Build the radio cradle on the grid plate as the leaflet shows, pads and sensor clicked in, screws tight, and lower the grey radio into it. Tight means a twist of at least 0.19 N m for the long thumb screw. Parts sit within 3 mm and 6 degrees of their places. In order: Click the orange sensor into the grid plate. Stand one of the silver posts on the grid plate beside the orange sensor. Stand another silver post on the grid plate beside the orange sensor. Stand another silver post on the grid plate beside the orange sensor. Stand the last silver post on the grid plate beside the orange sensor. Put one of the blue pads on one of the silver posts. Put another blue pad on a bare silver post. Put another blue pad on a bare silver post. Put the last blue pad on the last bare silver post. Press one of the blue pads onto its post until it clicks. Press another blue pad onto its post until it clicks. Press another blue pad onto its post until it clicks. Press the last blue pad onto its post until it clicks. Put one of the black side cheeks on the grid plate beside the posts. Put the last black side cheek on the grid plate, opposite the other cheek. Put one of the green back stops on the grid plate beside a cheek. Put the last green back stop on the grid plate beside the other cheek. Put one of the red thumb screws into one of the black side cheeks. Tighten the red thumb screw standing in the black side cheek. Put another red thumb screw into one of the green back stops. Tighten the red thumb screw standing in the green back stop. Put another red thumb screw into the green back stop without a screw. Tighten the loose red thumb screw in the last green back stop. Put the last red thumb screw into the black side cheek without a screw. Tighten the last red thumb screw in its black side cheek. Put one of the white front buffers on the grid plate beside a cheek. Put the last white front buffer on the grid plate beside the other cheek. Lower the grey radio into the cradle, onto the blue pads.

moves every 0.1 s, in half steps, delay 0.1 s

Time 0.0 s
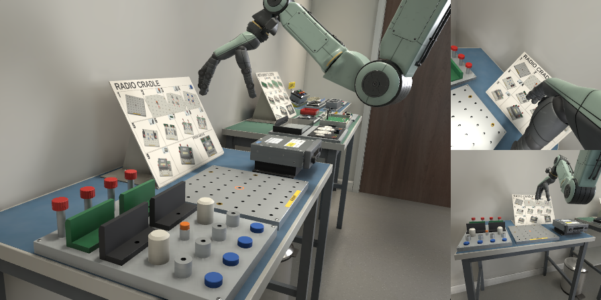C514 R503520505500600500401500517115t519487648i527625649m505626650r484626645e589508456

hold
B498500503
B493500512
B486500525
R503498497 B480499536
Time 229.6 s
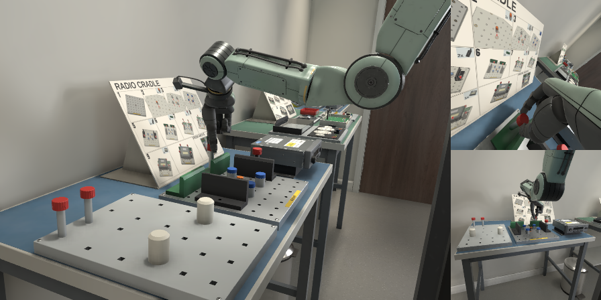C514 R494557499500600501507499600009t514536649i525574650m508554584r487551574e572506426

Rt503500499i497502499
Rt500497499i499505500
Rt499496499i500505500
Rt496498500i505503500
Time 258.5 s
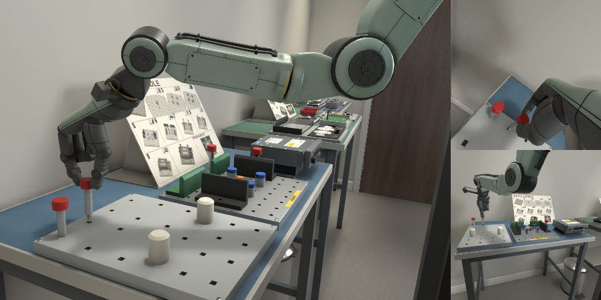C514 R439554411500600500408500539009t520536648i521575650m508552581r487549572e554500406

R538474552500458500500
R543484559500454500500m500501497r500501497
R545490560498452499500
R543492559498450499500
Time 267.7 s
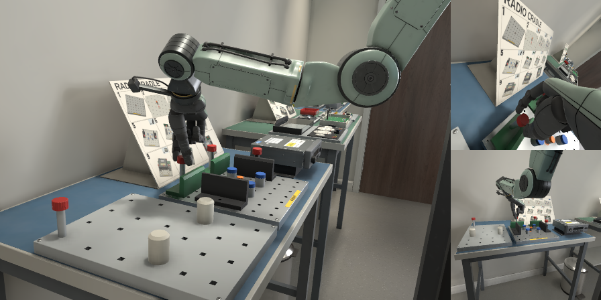C514 R478557462502600499508500600001t503541649i538568650m508554583r487550574e563504416

Rt514508499i494490496
Ri493490496
Rt514508498i493490495
Rt514510497i493489495
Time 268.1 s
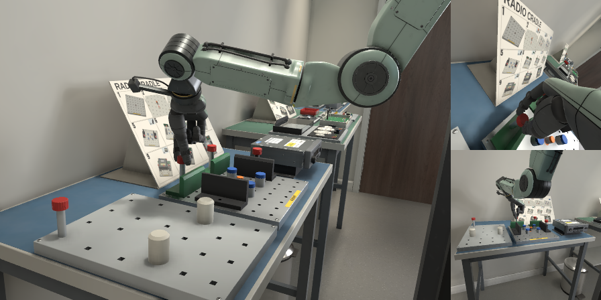C514 R478557462502600499508500600001t508541649i534568650m508554583r487550574e563504416

Rt514512496i493489494
Rt514513495i493488494
Rt514515495i494487494
Rt513517495i496485495
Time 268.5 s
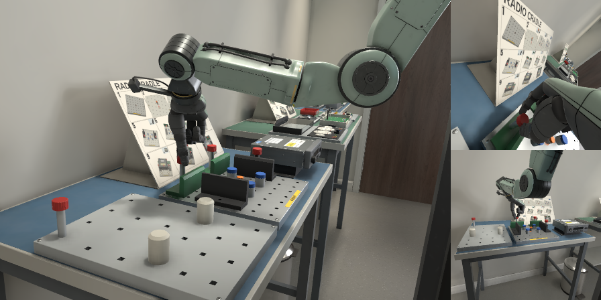C514 R478557462502600499508500600008t513537649i528572650m508554583r487550574e563504416

hold
Rt504499500i497502500
Rt503496500i498504500
Rt501496499i499504499
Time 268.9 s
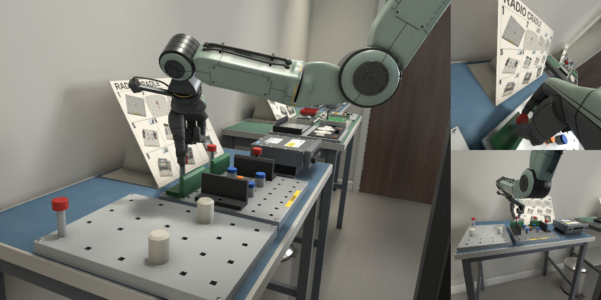C514 R478557462502600499508500600011t520535649i522575650m508554583r487550574e563504416

Rt496498500i505502500
Rt488502500i512499500
Rt484507500i516494500
Rt486509500i513492500
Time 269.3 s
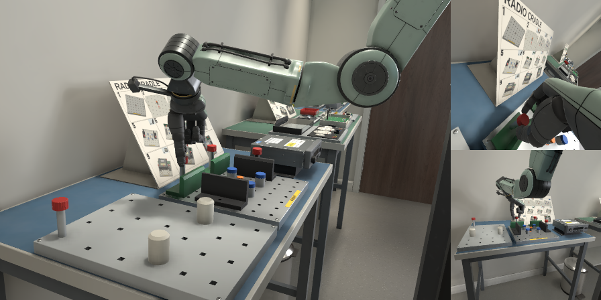C514 R477557462502600499508500600016t515531649i527578650m508554583r487550574e563504416

Rt495510499i505491499
Rt505512499i496488497
Rt512514498i492485495
Rt514509500i493489497
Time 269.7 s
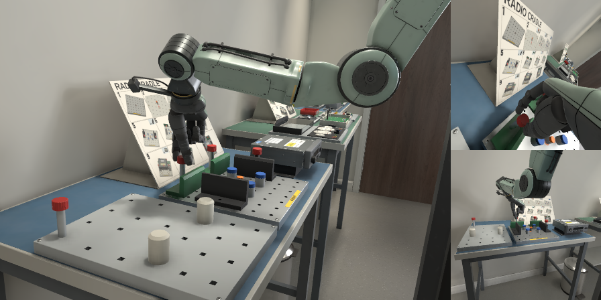C514 R478557462502600499508501600000t504543648i537566649m508554583r487550574e563504416

R500500500
Rt513508499i493490496
Rt513510497i493490495
Rt515511496i493489494
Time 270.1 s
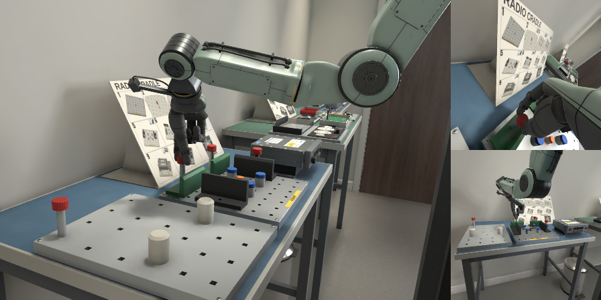C514 R478556462502600499508500600001t508541649i535568650m508554583r487550574e563504416

Rt515513495i493488494
Rt515514495i494487494
Ri495486495
Rt512517495i497485495
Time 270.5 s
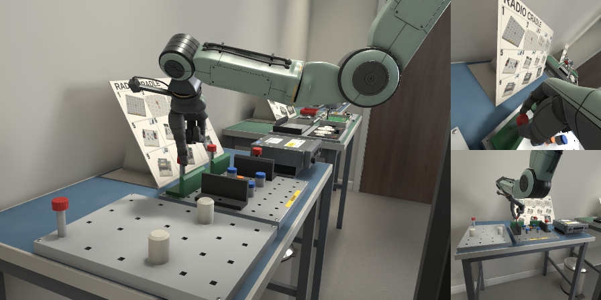C514 R478557462502600499508500600009t515536649i527573650m508554583r487550574e563504416

Rt505500500i496501500
Rt503498500i498503500
Rt502496499i499505499
Rt498497499i502503499
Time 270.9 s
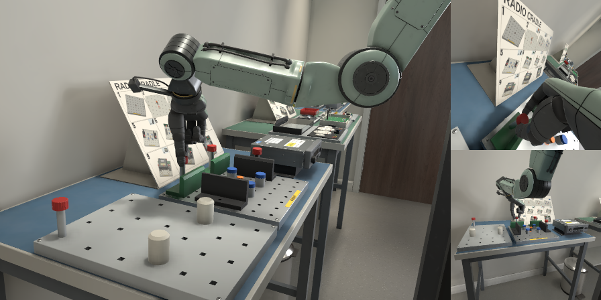C514 R478557462502600499508500600013t520533649i521576650m508554583r487550574e563504416

Rt491500500i509501500
Rt484505500i514496500
Rt484509500i515492500
Rt491510500i509491500
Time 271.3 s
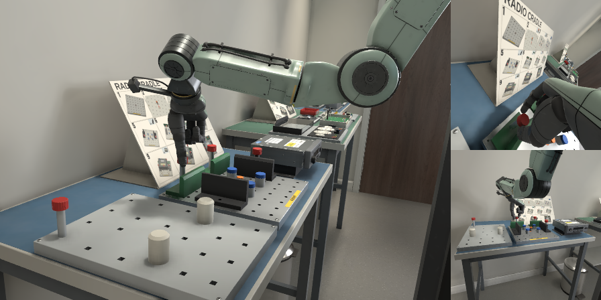C514 R478557462502600499508500600014t512532649i530577650m508554583r487550574e563504416

Rt502511500i500489499
Rt510514499i493486497
Rt512514498i491485495
Rt513508499i493490496
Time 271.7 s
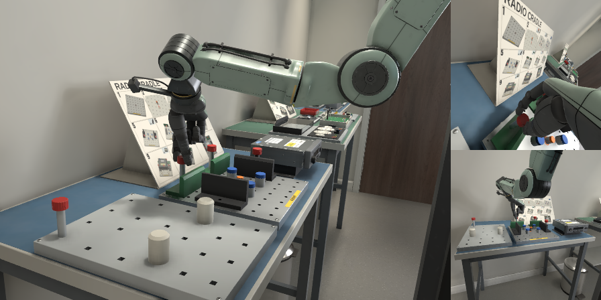C514 R478557462502600499508501600000t505543649i537566650m508554583r487550574e563504416

Rt514508499
Rt514509498i494490495
Rt514511497i493490495
Rt514512495i492489494
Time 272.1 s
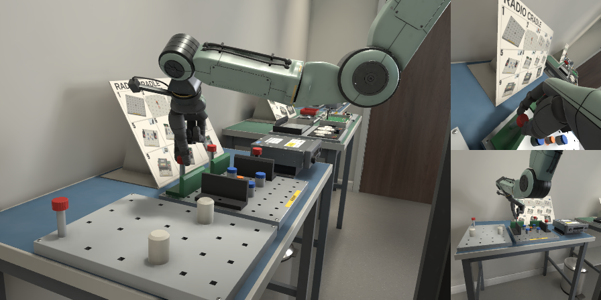C514 R478557462502600499508500600003t509540649i533569650m508554583r487550574e563504416

Rt514514495
Rt513515494i495486494
Rt512517495i496485495
hold
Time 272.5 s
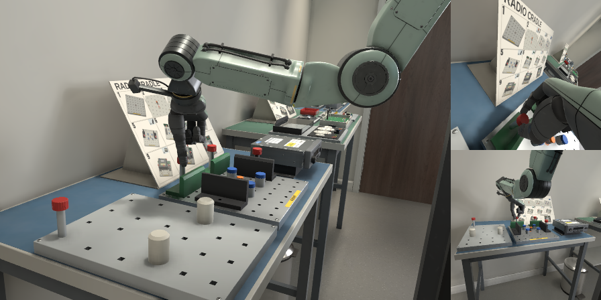C514 R478557462502600499508500600009t516535649i525573650m508554583r487550574e563504416

Rt503499500i498502500
Rt502496500i500505500
Rt500496500i501505500
Rt494499500i506502500
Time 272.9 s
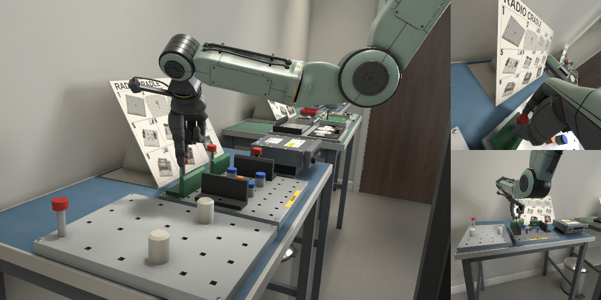C514 R478557462502600499508500600014t521533649i521576650m508554583r487550574e563504416

Rt486503500i512497500
Rt483508500i515493500
Rt488509499i512491499
Rt498510499i504491499
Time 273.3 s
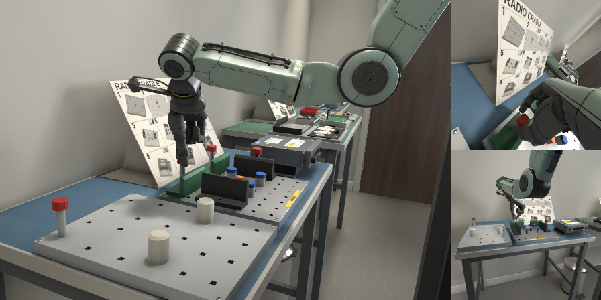C514 R478557462502600499508500600012t508534649i534575650m508554583r487550574e563504416

Rt507513499i495488497
Rt512514498i491485495
Rt513508500i493490497
Rt513508499
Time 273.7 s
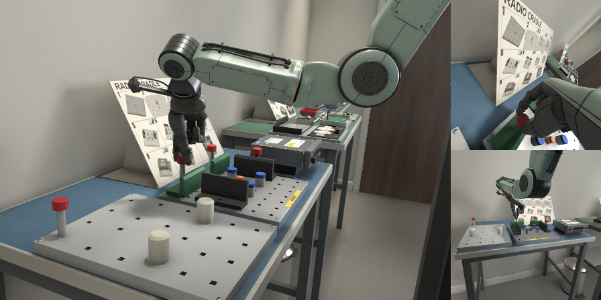C514 R478557462502600499508501600000t506544649i536566649m508554583r487550574e563504416

Rt514508498
R500502500t514510497i494489495
Rt514512496i493489494
Rt514513496i492488494
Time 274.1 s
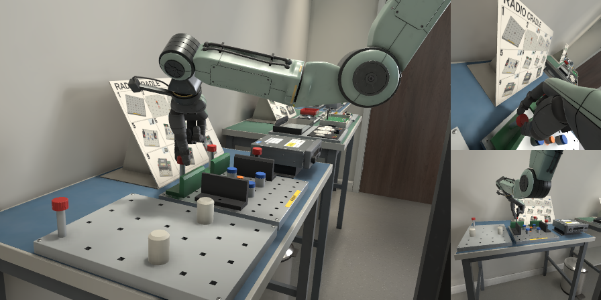C514 R478557462502600499508500600003t509539649i534569650m508554583r487550574e563504416

Rt514515495i493487494
Rt514516495i495486495
hold
Rt505500500i497501500
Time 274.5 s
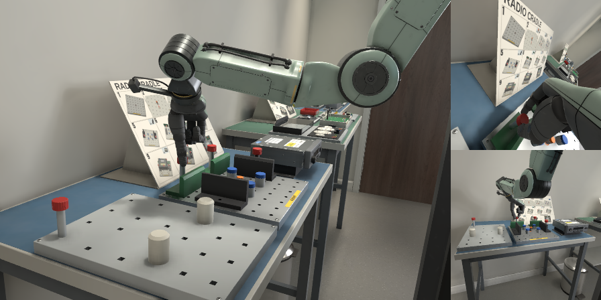C514 R478557462502600499508500600010t517535649i524573650m508554583r487550574e563504416

Rt503497500i498504500
Rt502496499i499505499
Rt497498499i504503499
Rt489501500i510500500
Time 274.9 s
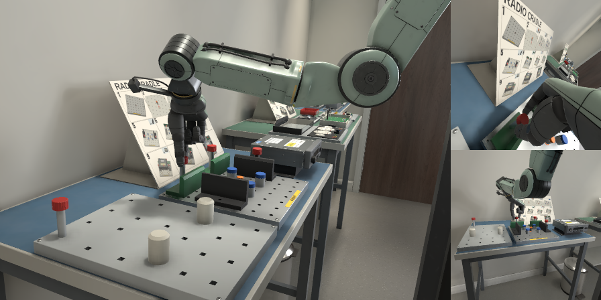C514 R478557462502600499508500600015t522532649i521577650m508554583r487550574e563504416

Rt483506500i515495500
Rt484509500i514491500
Rt493510500i507491500
Rt504512499i498489498
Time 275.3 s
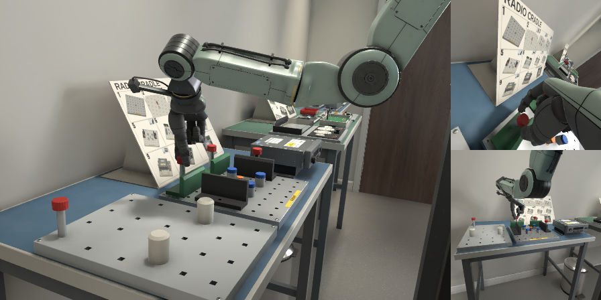C514 R478557462502600499508500600009t504536649i537574650m508554583r487550574e563504416

Rt512514498i492485496
Rt512513498i492486495
R500500500t514508499i494490496
Ri494490496
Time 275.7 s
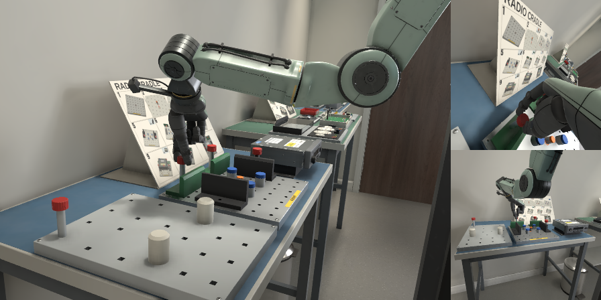C514 R478557462502600499508500600000t506544648i536566650m508554583r487550574e563504416

Rt514508498i493490495
Rt514510497i492490495
Rt515512496
Rt515514495i494487494
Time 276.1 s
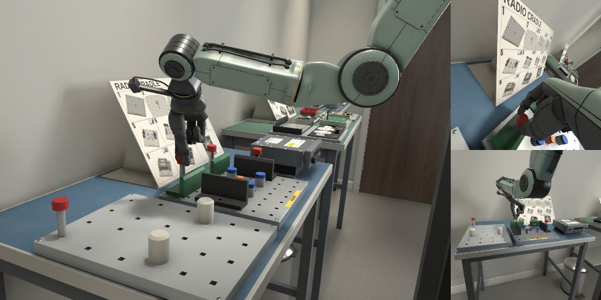C514 R478557462502600499508500600005t510538649i531571650m508554583r487550574e563504416

Rt514515495i495486494
Ri495485495
Rt511518495
Rt504498500i498503500
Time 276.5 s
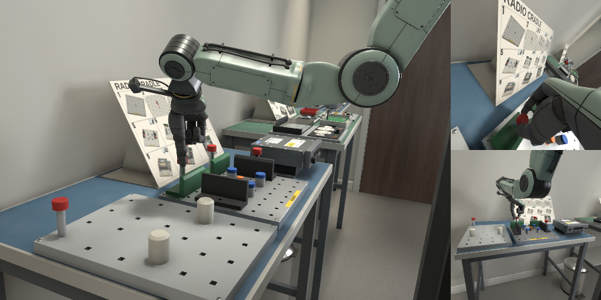C514 R478557462502600499508500600010t518535649i523574650m508554583r487550574e563504416

Rt502496499i500505499
Rt499496499i502504499
Rt492499500i507501500
Rt485504500i513497500
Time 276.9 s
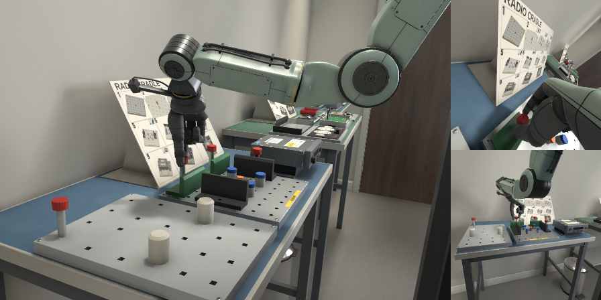C514 R478557462502600499508500600015t521532648i522578649m508554583r487550574e563504416

Rt483508500i515492500
Rt489509500i510491500
Rt499511500i501490499
Rt509513499i494487497
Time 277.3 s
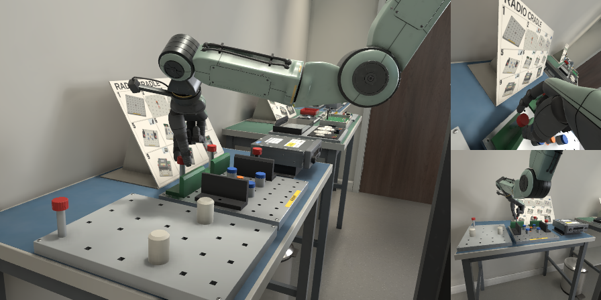C514 R478557462502600499508500600004t502539649i539570650m508554583r487550574e563504416

Rt513514498i492485495
Rt514508499i494490496
Ri494490496
Rt514509498i493490495
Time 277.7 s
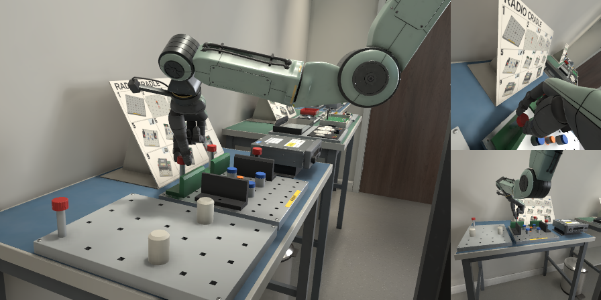C514 R478557462502600499508500600000t506543649i536566650m508554583r487550574e563504416

Rt514510497i492489495
Rt515512496
Rt515514495i493488494
Rt515515495
